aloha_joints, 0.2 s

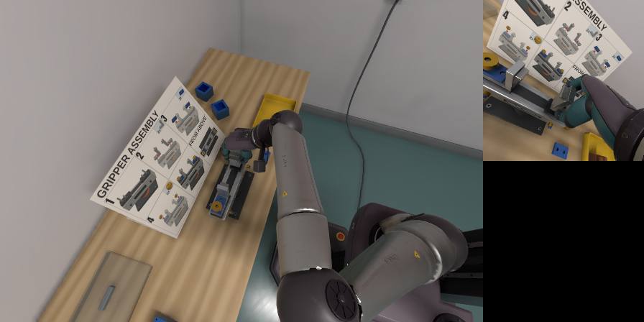R joints -36 64 -85 113 -73 -68 97, 535 -119 136, 2 3 -100, 100 -2 2, 26, tips 15 26 124, 23 66 126, 6 67 125, -10 43 55, -22 41 51. Torso joints 716. Camera 418 182 764, 14 -43 -89, -95 -32 0
[-0.634, 1.109, -1.482, 1.972, -1.279, -1.195, 1.687, 0.27, 0.015, 0.026, 0.124, 0.023, 0.066, 0.126, 0.006, 0.067, 0.125, -0.010, 0.043, 0.055, -0.022, 0.041, 0.051, 0.716]

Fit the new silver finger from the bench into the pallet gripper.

[-0.633, 1.111, -1.478, 1.970, -1.276, -1.193, 1.688, 0.12, 0.019, 0.062, 0.109, 0.021, 0.045, 0.118, 0.006, 0.050, 0.118, -0.010, 0.043, 0.055, -0.022, 0.041, 0.051, 0.716]
